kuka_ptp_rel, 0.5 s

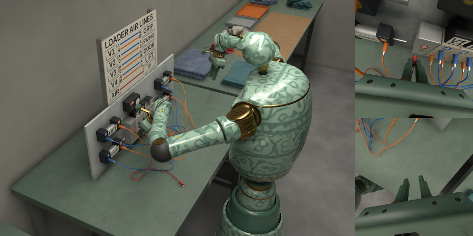R joints 65 75 -47 123 128 -114 37, 402 -334 223, 15 14 -98, 71 -71 0, 26. L joints 76 43 -81 111 70 -92 98, 552 179 132, 57 -1 -82, 0 -100 1, 10. Torso joints 357. Base. Camera -256 1420 1234, 36 -74 -57, -89 -45 1

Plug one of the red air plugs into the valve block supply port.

L: PTP_REL {A1 -1.70, A2 -3.99, A3 -0.68, A4 -4.78, A5 -3.16, A6 1.94, A7 -0.61}
L: GRIP(6.5)
